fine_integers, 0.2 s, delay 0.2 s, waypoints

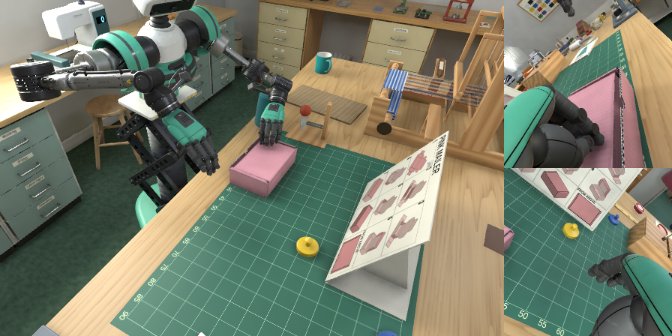R 514 -387 1086, 1 0 -100, 100 2 1, 96, tips 15 -12 123, 21 106 124, 4 106 125, -12 107 121, -28 105 102. L 534 -62 957, 10 -37 -92, -29 88 -38, 0, tips 15 -51 120, 24 -46 124, 4 -50 125, -12 -51 121, -28 -53 109. Base. Camera 979 -888 1615, -39 66 -64, 85 53 3
51445,-38718,108626,22002,22342,110,9600,1511,-1206,12299,2138,10564,12426,430,10586,12541,-1240,10719,12144,-2838,10458,10211,53361,-6227,95674,-4709,30004,-5987,0,1485,-5088,12042,2412,-4594,12366,431,-5048,12484,-1214,-5143,12121,-2769,-5309,10923,0,0,0

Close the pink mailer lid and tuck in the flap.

51485,-38668,108557,21970,22301,126,9600,1527,-1170,12363,2135,10562,12433,436,10604,12539,-1233,10715,12148,-2815,10440,10233,53370,-6241,95886,-4717,30041,-5747,0,1840,-6645,11211,1928,-3521,11822,463,-4378,12161,-1212,-5168,12160,-2752,-5331,10922,-4,1,0
